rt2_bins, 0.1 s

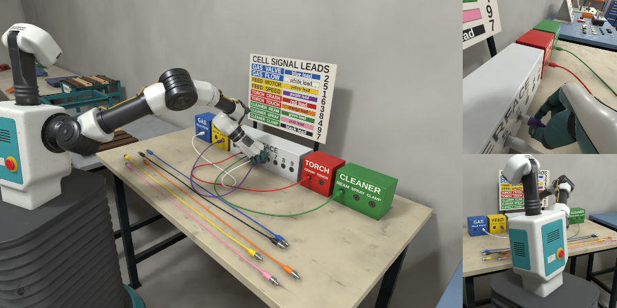R 498 -631 58, 45 -21 -87, -42 -91 0, 3, tips 17 33 125, 16 58 126, 7 45 62, -10 43 55, -22 42 51. Base. Camera -561 -923 587, 84 34 -42, 38 -93 1

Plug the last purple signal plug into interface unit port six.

0 129 129 128 128 127 123 255 128 130 127 128 126 127 128 128 128 128 128 128 128 128 128 128 128 128
